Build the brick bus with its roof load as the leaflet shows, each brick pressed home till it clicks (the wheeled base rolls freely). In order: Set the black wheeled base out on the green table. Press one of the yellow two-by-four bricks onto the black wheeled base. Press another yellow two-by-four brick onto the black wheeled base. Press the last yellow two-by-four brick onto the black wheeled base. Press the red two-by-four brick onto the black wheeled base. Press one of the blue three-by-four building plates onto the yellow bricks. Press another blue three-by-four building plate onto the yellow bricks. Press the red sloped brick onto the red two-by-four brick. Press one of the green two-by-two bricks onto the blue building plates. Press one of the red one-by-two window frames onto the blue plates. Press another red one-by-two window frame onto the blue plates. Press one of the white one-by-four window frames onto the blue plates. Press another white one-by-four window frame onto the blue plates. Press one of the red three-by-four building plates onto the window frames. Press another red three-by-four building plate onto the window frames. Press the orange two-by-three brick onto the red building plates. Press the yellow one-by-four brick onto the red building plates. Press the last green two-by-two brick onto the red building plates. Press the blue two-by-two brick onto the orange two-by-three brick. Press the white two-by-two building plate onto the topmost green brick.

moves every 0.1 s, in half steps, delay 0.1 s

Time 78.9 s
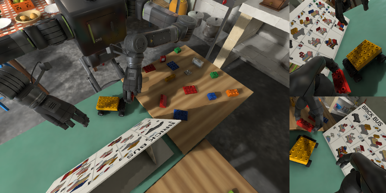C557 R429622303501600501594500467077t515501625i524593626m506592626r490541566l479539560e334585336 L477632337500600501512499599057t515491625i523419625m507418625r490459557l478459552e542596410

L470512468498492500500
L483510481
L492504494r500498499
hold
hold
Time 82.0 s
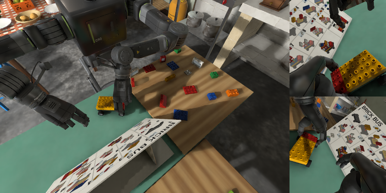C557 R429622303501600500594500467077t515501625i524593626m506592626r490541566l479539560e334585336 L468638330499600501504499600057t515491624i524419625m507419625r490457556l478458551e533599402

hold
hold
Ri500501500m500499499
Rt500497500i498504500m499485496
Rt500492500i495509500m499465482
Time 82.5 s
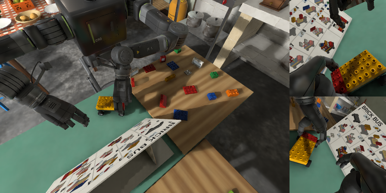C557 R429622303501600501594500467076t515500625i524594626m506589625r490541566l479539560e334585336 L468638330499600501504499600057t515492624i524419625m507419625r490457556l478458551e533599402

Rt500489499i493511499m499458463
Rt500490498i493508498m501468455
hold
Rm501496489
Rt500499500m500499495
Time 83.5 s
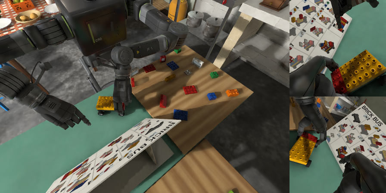C557 R429622303501600501594500467063t515494624i515600625m506544574r490541566l479539560e334585336 L468638330499600501504499600059t515493624i524419625m507419625r490457556l478458551e533599402

Rt500509500i500488497 Lt500501500i500498500m500498500
Ri500490492 Lt500501500i500497500m500497500
Ri500490488 Lt500501500i500497500m500497500
Rt500499497i500496492 Lt500506500i500492500m500492500r500502504l501502502
Rt500504494i500497494 Lt500506500i500491500m500491500r500501503l500501502
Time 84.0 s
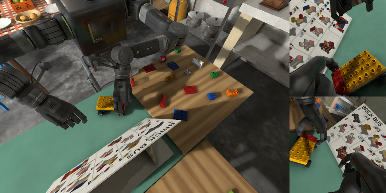C557 R429622303501600500594500467044t515504625i515583616m506544574r490541566l479539560e334585336 L468638330499600501504499600065t515495624i524415625m507415625r490457556l478458551e533599402

Rt500505492i500499497 Lt500504500m500493500r500502507l501502506
Li500497500r500500504l500500504
Rt500504491 Lt500499500m499500500r500500504l500501502
Rt500504497i500498500 Lr500500502l500500502
Rt500506501i500494499m500500498r500500499l500500498 Lr500500502
Rt500501498i500501500m501500500r500499500l500499500
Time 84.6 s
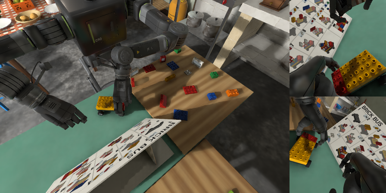C557 R429622303501600501594500467035t515512614i515580612m506544574r490541566l479539560e334585336 L468638330499600501504499600077t515500624i524407625m506408625r490459563l478460557e533599402

Ri500502500 Lr500501501l500500502
Rm500500501r500500501l500500501 Lr500501501
Rt500499498
Lr500501501l501501501
L500484502
L500462502r500500501
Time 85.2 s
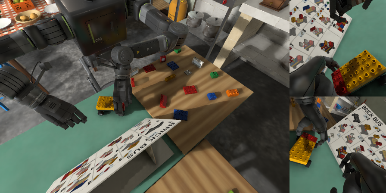C557 R429622303501600501594500467034t515513611i515581612m506544574r490540566l478539560e334585336 L468638330499600501504499600077t515500624i524407625m506408625r490460566l478461560e533599402

R512496507 L504444506
R531498514 L509442515500502500500
R557500525500498502500 L522446533500506500500
R576500532500496502500e554474459 L541452558500510500500
R596500539500496500500e571468454 L558460581500514500500
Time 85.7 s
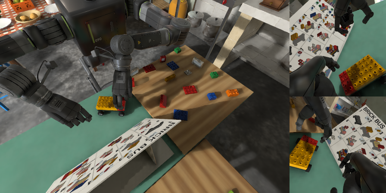C557 R435622305500600501595500467035t515513611i515581612m506544574r490540566l478539560e338583333 L470627332499600501506499600077t515500624i524407625m506408625r490460566l479461560e536593403

R610502544498496500500e587466450 L569468600500518500500
R616504546498494500500e601468451 L574476610500522500500
R616502544500494498500e606470457 L576484612500524498500
R616504542500494498500e614472466 L574490610500522498500
R616506540500494500500e620476474 L571498606502520500500
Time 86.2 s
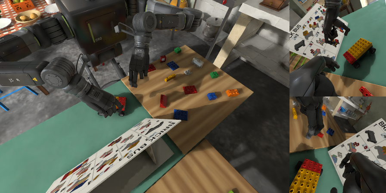C557 R466623317500600501596501472035t515513611i515581612m506544574r490540566l478539560e367573319 L490619359500600500524500597077t515500624i524407625m506408625r490460566l479461560e556593435

R618506536498494500500e621486480 L563502595502518500500
R622508532498494498500e625492490 L554506581500514500500e518506615
R621512524500494498500e622498498 L541510560502508500500
R621514518500492498500e620506506 L528508542502504500500
R620524508e623516514 L515510527
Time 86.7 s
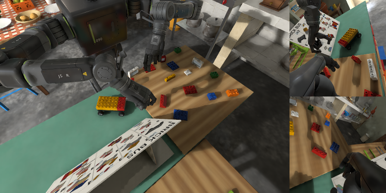C557 R498626324499600501598501478035t515513611i515581612m506544574r490540566l478539560e400571317 L504620380500600500535500594077t515500624i524407625m506408625r490460566l479461560e561595461

R618528498498494498500 L505504512
R611530490498494498500
R601536485
R585536482498498498500
R567534483498498498500
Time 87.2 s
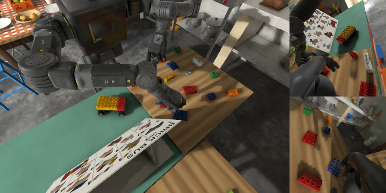C557 R527635323499600501598501483035t515513611i515581612m506544574r490540566l478539560e427580324 L506622382500600500535500594077t515500624i524407625m506408625r490460566l479461560e561595464

R547530484
R527528487
R512522493
hold
L498498500
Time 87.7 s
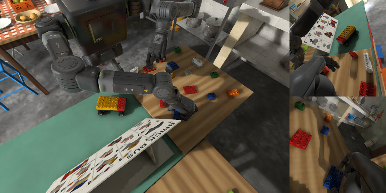C557 R537642320499600500599501483035t515513611i515581612m506544574r490540566l478539560e435586328 L506622382500600500535500594077t515500624i524407625m506408625r490460566l479461560e561595464

hold
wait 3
R496498500 L496498500
R494496498
hold
L496498500
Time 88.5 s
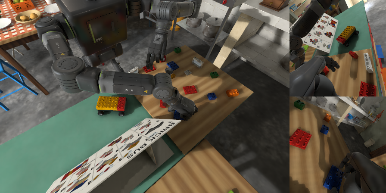C557 R536642320500600500599500483035t515513611i515581612m506544574r490540566l478539560e434586327 L506622382500600500535500594077t515500624i524407625m506408625r490460566l479461560e561595464

R498498502
hold
R498500502
R500512500
R500522498e508510504
R500518498e506506504
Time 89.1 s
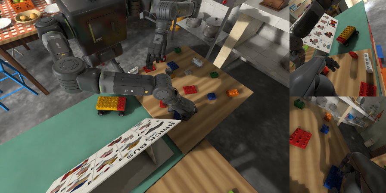C557 R537645320499600500599501483035t515513611i515581612m506544574r490540566l478539560e435587328 L506622382500600500535500594077t515500624i524407625m506408625r490460566l479461560e561595463

R498504498
hold
hold
R496500498t501503497i501497496
R496502496502500498500t500501500i500499500
Rt500504500i500496500m500500499r500500498l501500499
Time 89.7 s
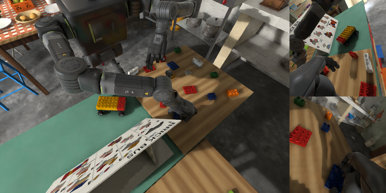C557 R537646320499600500599500483033t516514609i516580610m506544574r490540566l478539560e436587328 L506622382500600500535500594077t515500624i524407625m506408625r490460566l479461560e561595463

Rt499504500i500496500m500500497r500500497l501500497
R496500500
Rm500500497r500500497
Rm500500497r500500497l500500498
R494492500t500504500m500500497
R492476502
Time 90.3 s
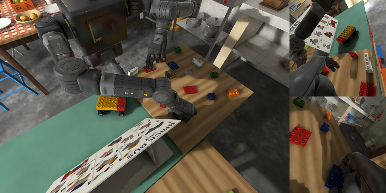C557 R537646319500600501599500483032t515514609i515579610m506544570r490540562l479539557e435588328 L506622382500600500535500594077t515500624i524407625m506408625r490460566l479461560e561595463

R478464507500506500500m500500498r500501498l500501499
R455460514498514500500t501505499i501495499m500500498l500501498
R429464518500528500500
R407466523500542500500t501506499i501494499m500500497r500501498l500501498
R392468528502554500500e429428482
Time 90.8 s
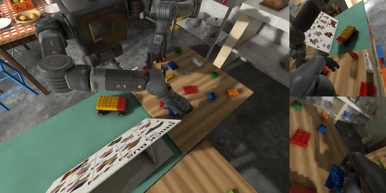C557 R529639321500600500596500473032t516515610i516579610m506544567r490541560l479540554e427580323 L506622382500600500535500594077t515500624i524407625m506408625r490460566l479461560e561595463

R384468530502562500500e433436488 L498498500
R382468526502568502500t500507499m500501498r499501498l500501498e442444495
R383466520500574502500e454452502
R383462514500576502500e462456506
R383462510502574504500e460458506
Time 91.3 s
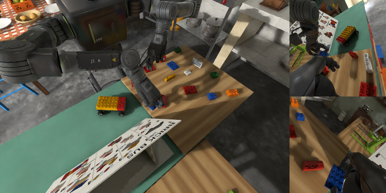C557 R497630329502600500562499421032t516515610i516579610m506545563r490542557l478542551e407562321 L505622382500600500535500594077t515500624i524407625m506408625r490460566l479461560e561595463

R382464506502570504500e460462508
R382468504500566504500e456468506
R388482502500558504500e456482502
R402496501502546502500e456492500
R422516502502534502500e468504496
